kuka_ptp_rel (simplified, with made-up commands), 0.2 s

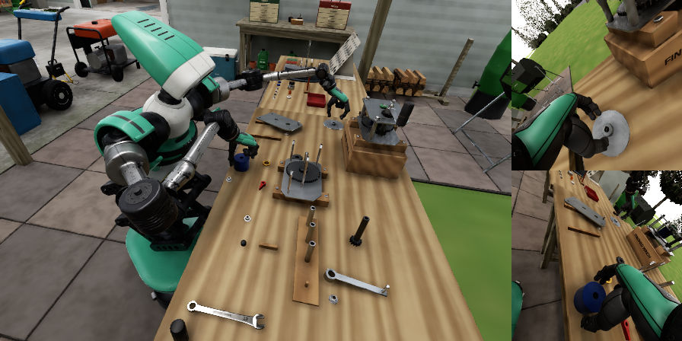R joints 112 43 -76 137 -99 69 -142, 372 24 892, 0 0 -100, 50 86 0, 73, tips 15 3 125, 24 91 126, 6 91 125, -10 40 66, -21 39 59. L joints 108 69 -73 68 78 -68 9, 652 528 903, 0 0 -100, -98 -18 0, 42, tips 15 -19 124, 24 -76 125, 6 -75 125, -10 -41 66, -21 -39 59. Torso joints 111. Base. Camera 662 -687 1447, -24 74 -62, 93 35 5

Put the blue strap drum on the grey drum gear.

R: PTP_REL {A1 -0.58, A2 0.05, A3 -0.62, A4 0.25, A5 -1.08, A6 -0.38, A7 0.18}
R: GRIP(68.8)
R: SET_thumb({thumb_x 0.0, thumb_y 1.1, thumb_z -0.9})
R: SET_index({index_x 0.0, index_y -1.2, index_z 0.1})
R: SET_middle({middle_x 0.0, middle_y -2.2, middle_z 0.0})
R: SET_ring({ring_x -0.4, ring_y -0.1, ring_z 0.2})
R: SET_little({little_x -0.5, little_y 0.0, little_z 0.7})
L: GRIP(42.2)
